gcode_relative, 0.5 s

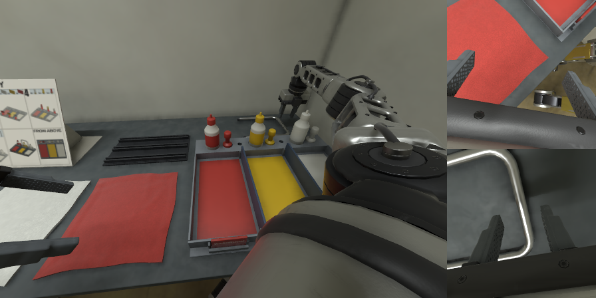R 354 -741 888, 14 -11 -98, -64 -76 0, 47. L 354 32 1009, -5 -58 -81, -100 9 0, 109. Base. Head -45 40. Camera 100 -60 1230, 54 -54 -64, -71 -71 0

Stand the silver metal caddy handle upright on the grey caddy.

T1 G91 G1 X0.4 Y0.3 Z-35.9 A-0.2 B0.3 C0.5 S33.0
T2 G91 G1 X0.0 Y0.0 Z0.0 A0.0 B0.0 C0.0 S110.0
